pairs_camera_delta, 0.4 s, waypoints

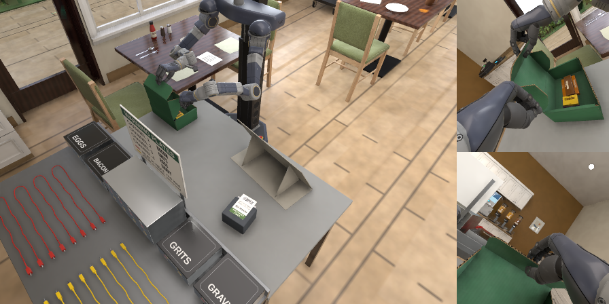R -374 -381 1656, -54 83 13, -46 -16 -87, 5, tips 15 37 125, 24 59 125, 7 56 126, -10 40 66, -22 39 60. L -233 -250 1649, -24 57 78, 90 43 -4, 0, tips 16 -50 121, 25 -47 124, 6 -46 123, -10 -43 56, -22 -42 51. Base. Camera 2035, 0 -67 -75

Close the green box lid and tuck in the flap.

R: position x=+4 y=-1 z=+4 rotation rx=-0.9 ry=-0.9 rz=+0.8 grip=-5 thumb thumb_x=+0 thumb_y=+6 thumb_z=-1 index index_x=+0 index_y=-6 index_z=+0 middle middle_x=+0 middle_y=-5 middle_z=+0 ring ring_x=+0 ring_y=+1 ring_z=+0 little little_x=+0 little_y=+0 little_z=+0 | L: position x=+0 y=-1 z=+0 grip=+1 thumb thumb_x=+4 thumb_y=-25 thumb_z=-16 index index_x=-7 index_y=+14 index_z=-7 middle middle_x=-2 middle_y=+12 middle_z=-8 ring ring_x=+0 ring_y=+0 ring_z=+0 little little_x=+0 little_y=+0 little_z=+0 | base forward=+0 left=+0 turn_left=+0.0
